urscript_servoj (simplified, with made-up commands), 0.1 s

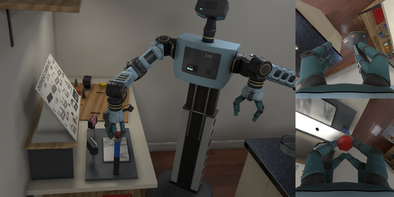R joints 71 10 -44 40 -135 99 136, 634 -193 253, 0 0 -100, 48 88 0, 30, tips 19 -22 130, 19 24 131, -19 7 131, -19 -3 131. L joints 82 79 -61 127 -78 108 -41, 361 301 400, 0 0 -100, 0 -100 0, 60, tips 19 38 131, 19 -38 131, -19 -37 131, -19 38 131. Torso joints 830. Base. Camera 1510 353 978, -81 -37 -46, -46 89 9
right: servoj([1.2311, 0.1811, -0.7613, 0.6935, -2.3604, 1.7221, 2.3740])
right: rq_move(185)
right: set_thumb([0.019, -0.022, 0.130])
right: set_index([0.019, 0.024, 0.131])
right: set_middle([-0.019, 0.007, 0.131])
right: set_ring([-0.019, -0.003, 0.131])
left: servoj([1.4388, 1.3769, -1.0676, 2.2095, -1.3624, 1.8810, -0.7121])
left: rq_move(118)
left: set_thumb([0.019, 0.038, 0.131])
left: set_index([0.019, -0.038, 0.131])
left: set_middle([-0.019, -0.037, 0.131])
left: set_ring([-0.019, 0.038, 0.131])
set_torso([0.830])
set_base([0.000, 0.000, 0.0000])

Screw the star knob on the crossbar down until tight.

right: servoj([1.2300, 0.1815, -0.7601, 0.6960, -2.3604, 1.7249, 2.3899])
right: rq_move(219)
right: set_thumb([0.018, -0.004, 0.124])
right: set_index([0.020, -0.006, 0.118])
right: set_middle([-0.019, -0.020, 0.114])
right: set_ring([-0.019, 0.025, 0.112])
left: servoj([1.4386, 1.3778, -1.0676, 2.2103, -1.3627, 1.8804, -0.7124])
left: rq_move(117)
left: set_thumb([0.019, 0.039, 0.131])
left: set_index([0.019, -0.037, 0.131])
left: set_middle([-0.019, -0.038, 0.131])
set_base([0.000, 0.000, 0.0001])
